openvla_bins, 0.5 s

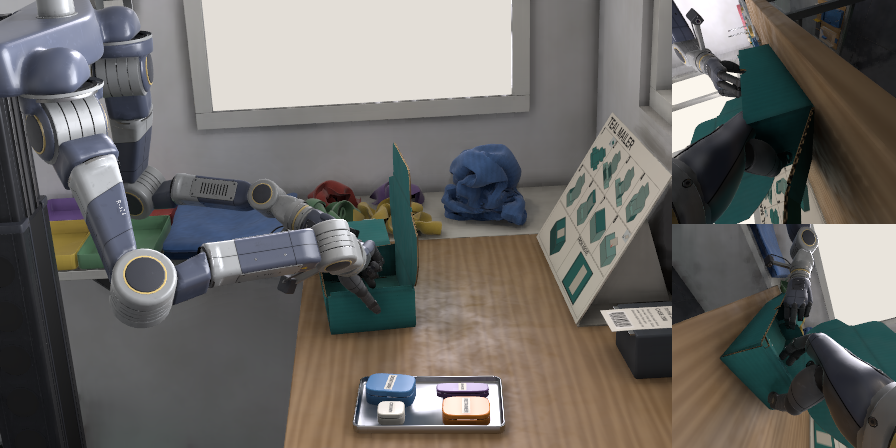R 60 125 1822, 49 69 54, -20 -52 83, 53, tips 15 14 124, 24 83 126, 6 80 126, -10 40 66, -22 39 60. L 60 68 2025, 92 32 20, -9 -34 94, 0, tips 13 -40 123, 22 -51 124, 6 -51 125, -10 -43 56, -22 -42 51. Base. Camera 810, -6 -94 -34

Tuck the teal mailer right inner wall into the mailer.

125 138 123 66 164 137 137 128 128 128 128 126 128 128 128 128 128 128 128 128 128 128 128 128 128 128 128 128 0 128 128 128 128 128 128 128 128 128 128 128 128 128 128 128 128 128 128
